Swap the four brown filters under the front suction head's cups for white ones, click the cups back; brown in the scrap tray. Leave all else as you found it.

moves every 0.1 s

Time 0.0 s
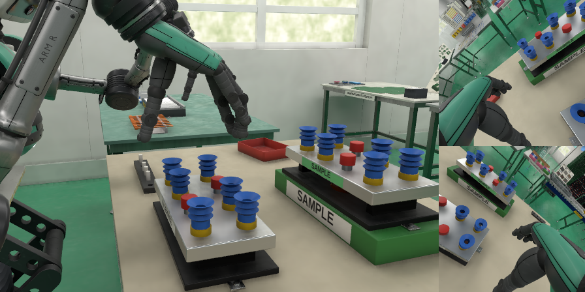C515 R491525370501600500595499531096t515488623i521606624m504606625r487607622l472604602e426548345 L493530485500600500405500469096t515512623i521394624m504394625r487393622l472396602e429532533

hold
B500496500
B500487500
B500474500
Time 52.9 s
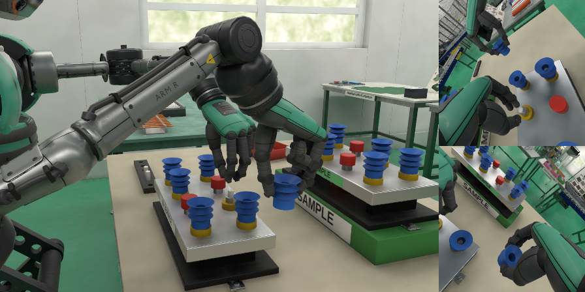C515 R523548378500600500589500545028t516523624i524565625m507568625r490543556l478542551e443534318 L503556422507600498439506579015t514470625i523442625m506439627r490458560l478460554e438515511

L489483542499494500500t500505500r500500503
L487491551499493501500t501501500m500496499
L486496555499492501500r500500502l501500502
R499500502 L486497555500492501500r500500502e469499540
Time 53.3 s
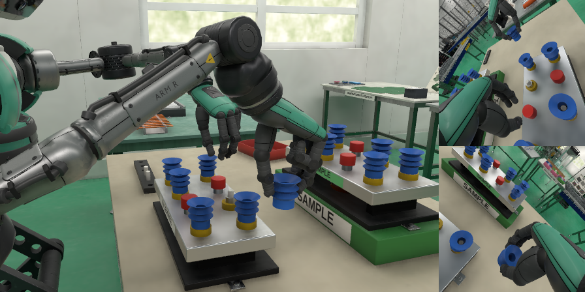C515 R523547378500600500589500545028t516523624i524565625m507568625r490543556l478542551e443534318 L497553443507600497431507572024t515473625i523434625m506433625r490458563l478460557e428512528

R495500510500498500500 L485498554500492501500e467497536
R490500520500494500500 L485498554499492501500l500500502
R485499534500491500500 L486498555499492501500r500501501
R481500545500488500500 L486499556499492502500
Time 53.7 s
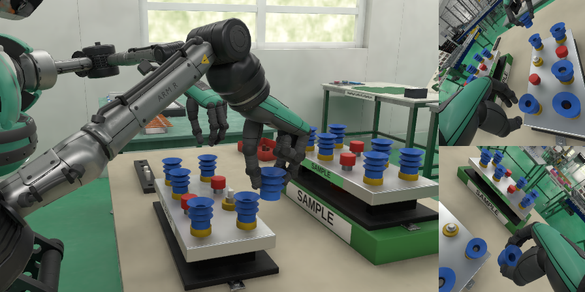C515 R518548389500600500584500554028t516523624i524565625m507568625r490543556l478542551e445537320 L491552466507600497423508563024t515473625i523434625m506433625r490459565l478460559e412513543

R478500549500487500500 L486498555500492502500r500501501l500501501
R478501550500486500500t502538485 L486498554500492501500e461500520
R478503549500486500500 L486498553500492501500e461500517
R479504546500488499500 L486498551499493501500e462501514
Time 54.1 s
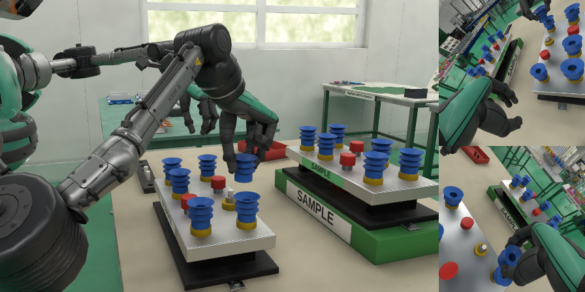C515 R510549408500600500573500568028t515523624i524565625m507568625r490543556l478542551e454543330 L486551487506600497416507555024t515473625i523434625m506433625r490460566l478461559e395514552

R483505536500491500500 L489499540500495501500
R489506524500493500500 L493499527500496500500
R495504511 L497499513
R499502503501499500500
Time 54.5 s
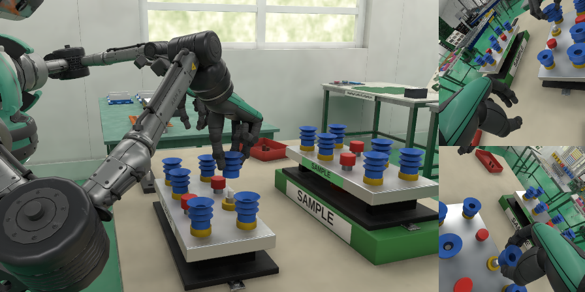C515 R505551419500600499566500575028t515523624i524564625m507568625r490543556l478542551e458546336 L483551500507600496413508549024t515473625i523434625m506433625r490460566l478461559e386515555

R500500499
hold
hold
hold
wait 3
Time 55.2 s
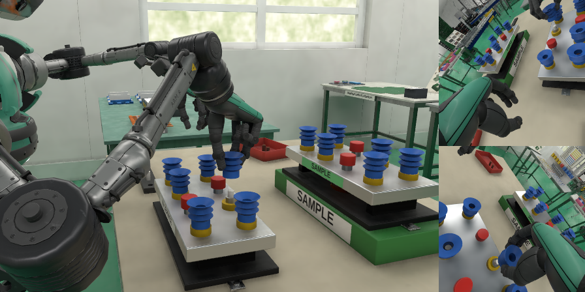C515 R505551419500600500566500575028t515523624i524564625m507568625r490543556l478542551e458546336 L483551500506600497413507549024t515473625i523434625m506433625r490460566l478461559e386515555

R500507501
R500513501
R500516501
R500515501
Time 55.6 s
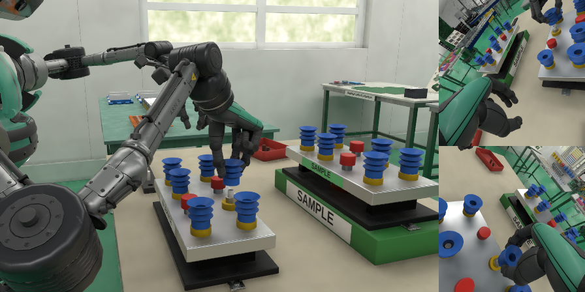C515 R505556419500600500566500575028t515523624i524564625m507568625r490543556l478542551e456547335 L483551500506600497413507549024t515473625i523434625m506433625r490460566l478461559e386515555

R499513500
R499512500
R500510500t505538485i496481493
R500509500
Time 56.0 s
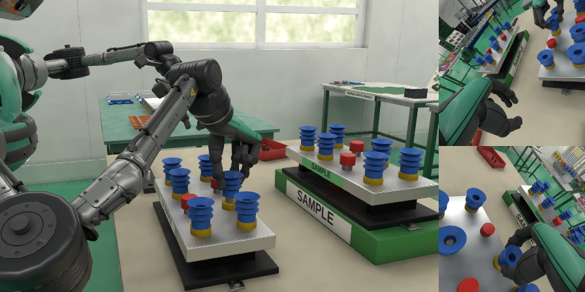C515 R505561419500600500566500575028t515523624i524564625m507568625r490543556l478542551e454549334 L483551500506600497413507549024t515473625i523434625m506433625r490460566l478461559e386515555

R500508500
R500509500
R500510500
R500511499
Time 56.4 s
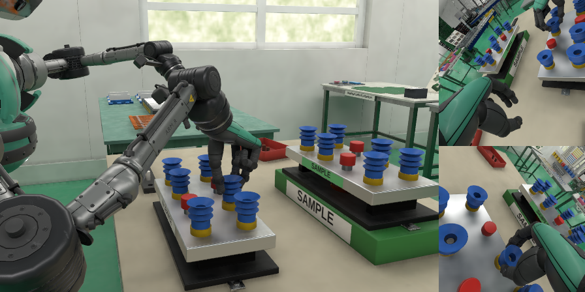C515 R505563419501600500566499575028t516523624i523565625m507568625r490543556l478542551e453550333 L482551500507600497413507549024t515473625i523434625m506433625r490460566l478461559e386515555

R501511499500500501500
R500508499
R500503500
R500499500
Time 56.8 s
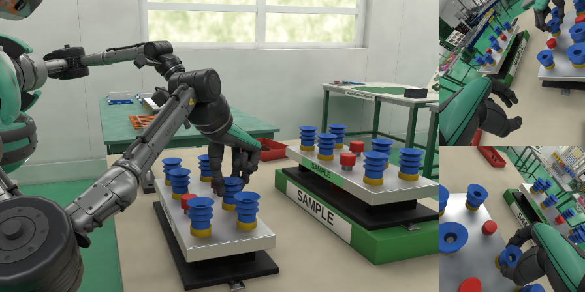C515 R505564419501600501566499575028t516523624i523565625m507568625r490543556l478542551e453550333 L482551499506600497413507549024t515473625i523434625m506433625r490460566l478461559e386515555

R500498500
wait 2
R500499500t502530490i499486495m499485494
R500500500t500511498i500495499m500495498
Rt500499500i500501500m500501500
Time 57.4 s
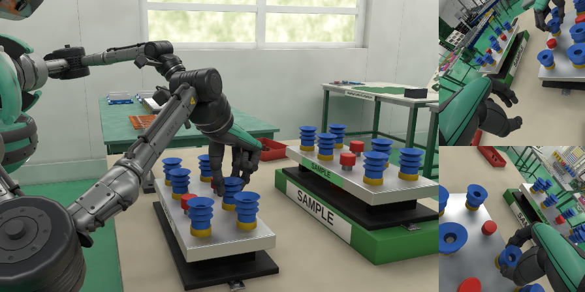C515 R505564419500600500566500575029t516522624i524565625m507568625r490543556l478542551e453550333 L483551499506600497413507549024t515473625i523434625m506433625r490460566l478461559e386515555

Rt500499500i499501500
Rt500499500i499502500m500501500
Rt500499500i499502500m500502500
R500499500t500496500i500507500m500505500r500499501l500499501
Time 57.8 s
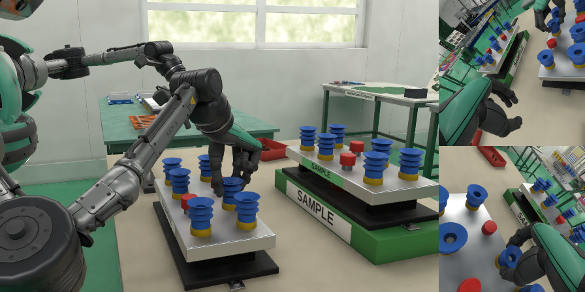C515 R505564419500600500566500575034t516520625i523568626m507570625r490543556l478542551e453550333 L483551500506600497413507549024t515473625i523434625m506433625r490460566l478461559e386515555

R500496500t500491500i500512500m500511500r500499502l501498505
R499487500t500490500i501513500m500512500r500498506l500499503
R499479501t499494500m500507500r500499504l501498505
R497476508500498500500t499498500r500497504l500500503
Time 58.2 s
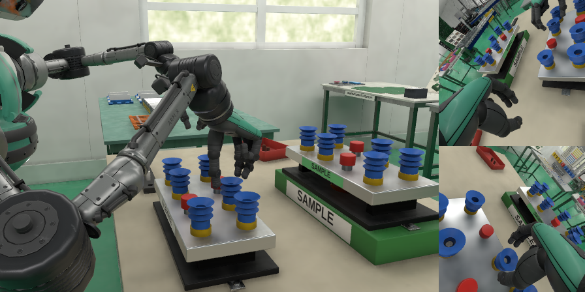C515 R505559419500600500566500575056t516511625i523581626m507582625r490541561l478540555e455549334 L483551499506600497413507549024t515473625i523434625m506433625r490460566l478461559e386515555

R494478518500495500500r500498503l500500502
R490485532500491500500t500501500r500499503l500500502 L500499500
R487492544500488500500
R485498550500487500500
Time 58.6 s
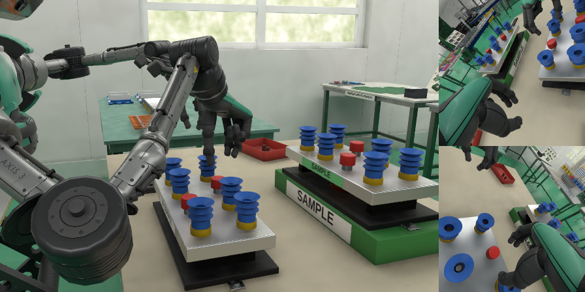C515 R501552435500600500555500584056t515511625i523582626m507582625r490539564l478540558e463549346 L483550499506600497413507549024t515473625i523434625m506433625r490460566l478461559e386515555

R484501550500487499500r500501501l501500501
R484505548500488499500r500501501
R486509543500489500500r500501501
R490515530500492500500l500499501
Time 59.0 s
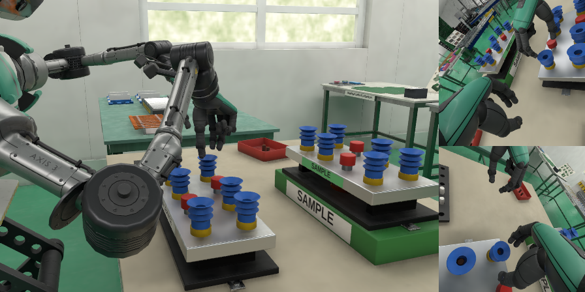C515 R495555454499600499539501592056t515511625i523582626m507582625r490540565l479540559e468550362 L483550500506600497413507549024t515473625i523434625m506433625r490460566l478461559e386514555

R494519517501495500500
R497520507
R499517501
R500511499
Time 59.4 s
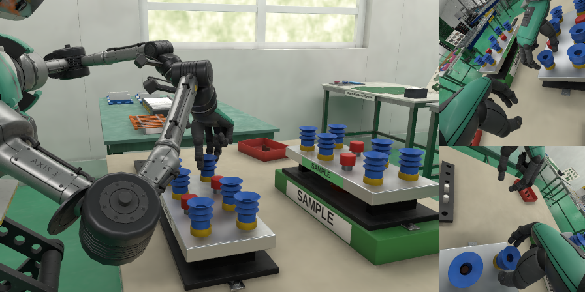C515 R494563457500600500537500593056t515511625i523582626m507582625r490540566l478539560e467554364 L483550499506600497413507550024t515473625i523434625m506433625r490460566l478461559e386515555

hold
hold
hold
R500500500t500504500i500496500m499495500
R500501500
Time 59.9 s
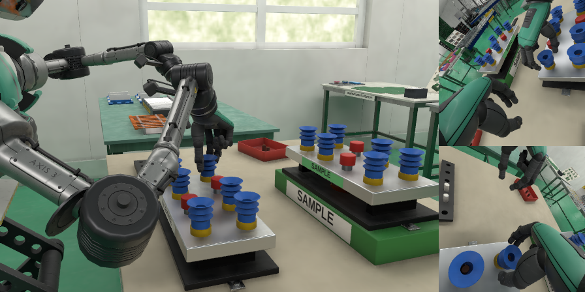C515 R494564457500600500537500593056t515511625i523582626m507582626r490540566l478539560e466554363 L483550500506600496413507549024t515473625i523434625m506433625r490460566l478461559e386515555

Rt500504500i500495500m500495500
Rt500504500i500495500m500495500
Rt500504500i500494500m500495500
Rt500504500i500494500m500495500
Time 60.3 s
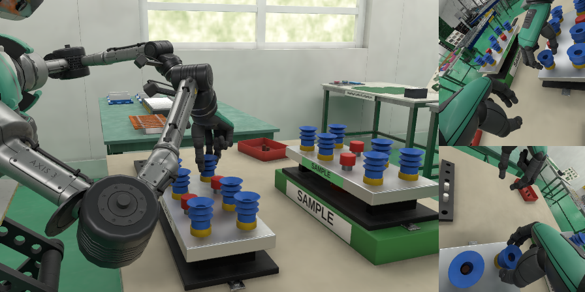C515 R494564457500600500537500593042t515517625i523575626m506574626r490540566l478539560e466555363 L483550499506600497413507549024t515473625i523434625m506433625r490460566l478461559e386515555

Rt500505500i500494500m500495500
Rt500505500i500494500m500495500
Rt500500499i500494500m500495500
Ri500494500m500499500
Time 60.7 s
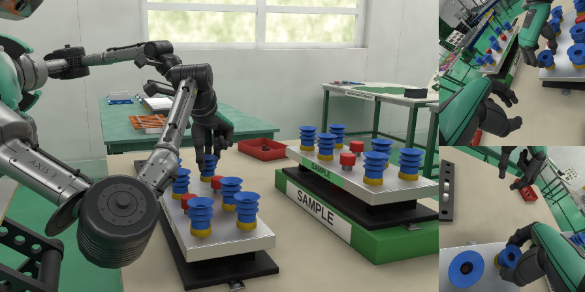C515 R494564457500600500537500593035t515518624i524567626m506569626r490540566l478539560e466555363 L483551500506600496413507549024t515473625i523434625m506433625r490460566l478461559e386515555

Rt501516497i499493498m500493497r500500499l501500499
R499499500t502531492i498488496m500487495r500500497l501500497
R499492499t503536489i498485495m499485494
R499484500i498485495r500500497l501500497
R500477501t504535487i498481493m499482492r500500497l501501497
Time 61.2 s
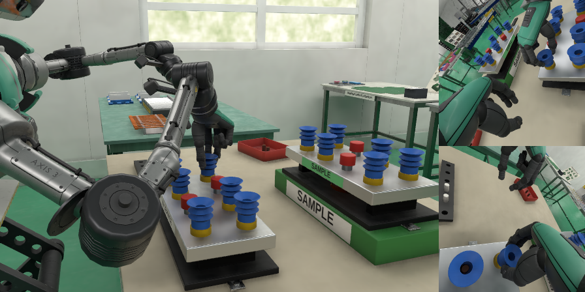C515 R494562457499600500537500593031t515522624i524568626m505569626r490540563l479539557e467554363 L483551499506600497413507549024t515473625i523434625m506433625r490460566l478461559e386515555

R500474499500500499500t504537486i498480493m500481492 L499499498
R503476490499502500500t504536486r500500497l500500498 L501501488500501500500
R508476480500505500500m500482492r500501497l500500498 L505502476500503500500
R516482466500509500500 L509502461500505500500
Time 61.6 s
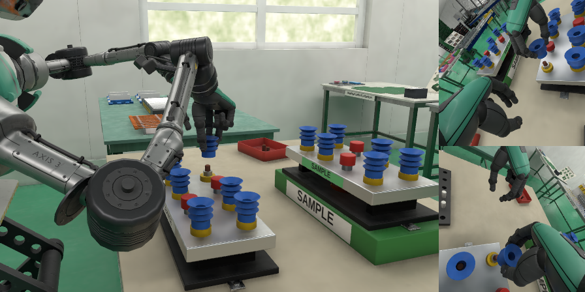C515 R495551453500600500540500592030t515523624i525568626m506569625r490540559l479540554e469549363 L484551495506600496414507551024t515473625i523434625m506433625r490460566l478461559e389515554

R520488455500512500500 L511503450500506500500
R522494450500513501500r500501498l500501498 L512504445500507500500e539497484
R522498450500513501500 L512504445500507500500e540495480
R521500452499513500500 L511506447500506500500e538497478
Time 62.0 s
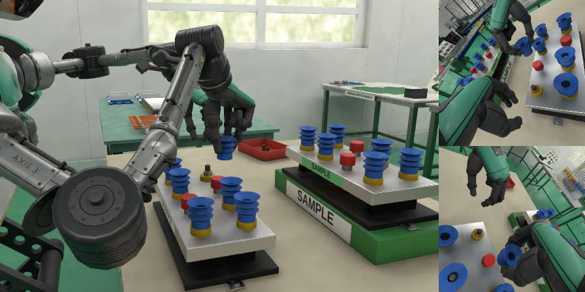C515 R504548433500600501556500583030t515523624i525568626m506568625r490541557l478541552e465547349 L489553472505600496420507559024t515473625i523434625m506433625r490460566l478461559e405513547

R520500455499513500500r499501499l500501499 L510511453500505500500e534502478
R515500464500510500500 L507517466500504499500e523506484
R510500476500506500500 L504522480499503499500e512508491
R505499488499503500500 L501523492
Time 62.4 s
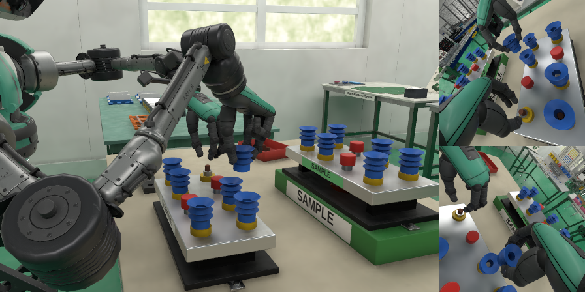C515 R511548417500600501568499574030t515523624i525568626m506568625r490542556l478542551e460546338 L492559457505600496424506564024t515473625i523434625m506433625r490460566l478461559e416515540

L500520499
L499512501
hold
hold
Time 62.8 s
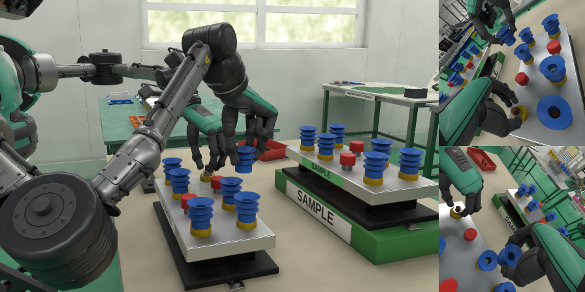C515 R511548417500600500568500573030t515523624i525568626m506568625r490542556l478542551e459545338 L492565457505600495424507564024t515473625i523434625m506433625r490460566l478461559e416518540

hold
Ri496479492r500501500 L500500500t500494500i500505500m500505500
hold
L500501500t500494500i500505500m500505500
